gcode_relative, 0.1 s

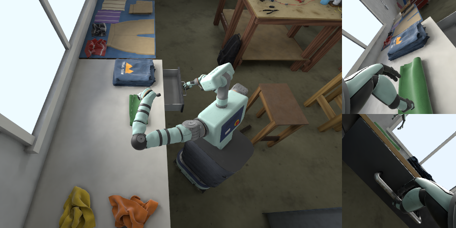R 533 -204 701, 26 31 -92, 58 70 40, 0, tips 13 35 103, 18 48 104, 5 49 104. L 524 277 938, -1 0 -100, -100 6 1, 60, tips 13 -3 104, 18 -75 106, 3 -76 105. Base. Camera -93 669 1932, 35 -40 -85, -68 -73 6

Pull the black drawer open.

T1 G91 G1 X-3.9 Y-4.7 Z-0.1 A0.0 B0.0 C0.0 S0.0
T2 G91 G1 X0.0 Y0.0 Z0.0 A0.0 B0.0 C0.0 S59.9
